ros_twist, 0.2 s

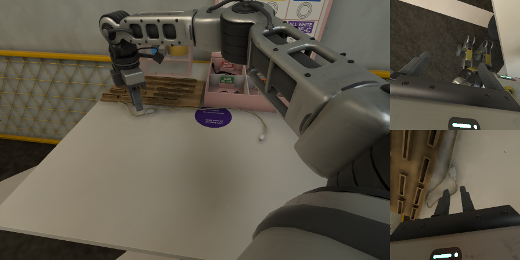R 579 -221 44, 0 0 -100, -99 14 0, 24. L 234 330 411, 0 0 -100, 0 -100 0, 110. Base. Head -40 42. Camera 104 -53 364, 57 -48 -67, -64 -77 0

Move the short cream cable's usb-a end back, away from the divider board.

right_twist: {linear: {x: -0.013, y: -0.025, z: -0.064}, angular: {x: 0.01, y: 0.01, z: 0.11}}
right_gripper: {position: 0.024}
left_twist: {linear: {x: 0.000, y: 0.000, z: 0.000}, angular: {x: 0.00, y: 0.00, z: 0.00}}
left_gripper: {position: 0.110}
cmd_vel: {linear: {x: 0.000, y: 0.000}, angular: {z: 0.00}}
head: {pan: 0.00, tilt: 0.00}
